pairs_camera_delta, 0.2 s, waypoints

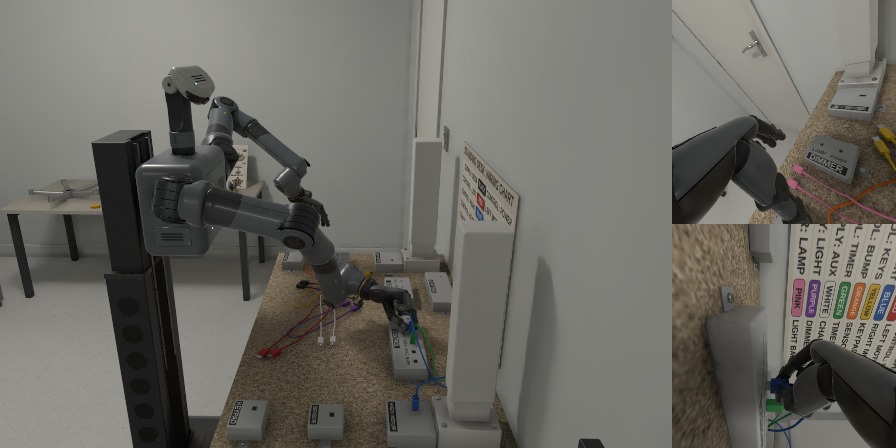R 192 275 1445, 30 75 -59, 94 -35 3, 0, tips 18 45 121, 25 66 127, 6 45 63, -14 43 56. L -74 13 1930, 10 96 28, -58 28 -76, 96, tips 17 13 122, 29 -106 123, 6 -107 125, -18 -107 121. Base. Camera 808, 0 -94 -34

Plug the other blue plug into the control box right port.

R: position x=+0 y=+3 z=+1 rotation rx=+0.0 ry=-0.1 rz=+0.1 thumb thumb_x=+3 thumb_y=+8 thumb_z=-3 index index_x=+0 index_y=-9 index_z=-2 middle middle_x=+0 middle_y=+0 middle_z=+0 ring ring_x=+0 ring_y=+0 ring_z=+0 | L: position x=+0 y=+0 z=+0 | base forward=+0 left=+0 turn_left=+0.0
